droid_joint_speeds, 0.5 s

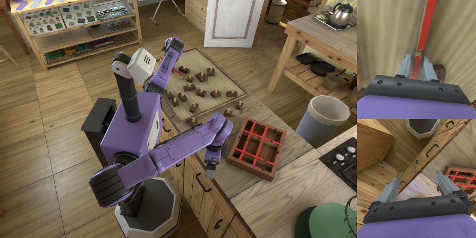R joints 170 31 41 106 4 -107 77, 392 -160 337, 0 0 -100, 0 100 0, 94. L joints 148 57 -88 68 55 -70 -135, 63 796 40, 0 0 -100, 72 70 0, 30. Torso joints 761. Base. Camera 347 -594 1067, -11 65 -75, 99 16 0

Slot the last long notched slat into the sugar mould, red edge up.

[0.00, 0.00, 0.00, 0.00, 0.00, 0.00, 0.00, 0.00, 0.00, 0.01, 0.00, -0.01, 0.00, 0.00, 0.00, 1.00, 0.000, 0.000, 0.000, 0.000]
